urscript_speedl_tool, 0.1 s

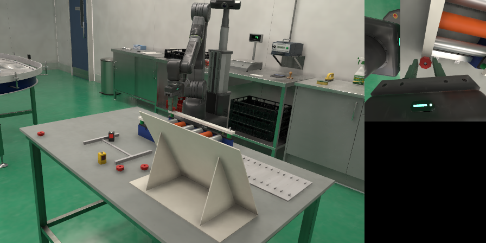R -26 452 1619, 0 100 0, -49 1 -87, 38. Base. Camera 569, 2 31 95, 100 -6 0

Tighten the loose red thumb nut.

speedl(in_tool([0.004, 0.002, 0.001, 0.01, -0.01, -1.72]), a=5)
rq_move(203)
set_base([0.000, 0.000, 0.00])
